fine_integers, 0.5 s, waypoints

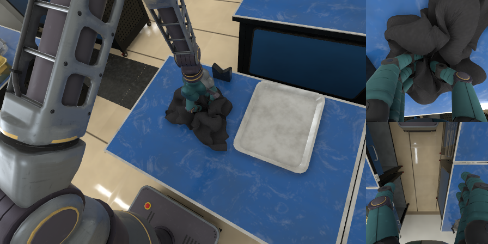R 713 115 348, 0 0 -100, 0 100 0, 202, tips 0 -119 232, 37 116 235, 0 116 235, -37 116 235. L 0 768 14, 0 1 -100, -21 -98 -1, 17, tips 0 22 229, 37 -18 232, 0 -24 234, -37 -23 233. Camera 338 351 867, -39 30 -87, 85 48 -22
71274,11547,34795,1,-31391,23,20170,0,-11901,23208,3685,11633,23473,0,11633,23473,-3685,11633,23473,16,76772,1368,-31148,3338,-9,1707,0,2171,22901,3685,-1823,23211,0,-2366,23378,-3685,-2270,23303

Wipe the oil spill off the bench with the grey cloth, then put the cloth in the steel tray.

71248,11598,34801,0,-31406,15,20170,0,-11900,23209,3685,11633,23473,0,11633,23473,-3685,11633,23473,113,78659,968,-30741,4911,-39,219,0,649,22340,3685,-1302,23036,0,-1370,23067,-3685,-1456,23079
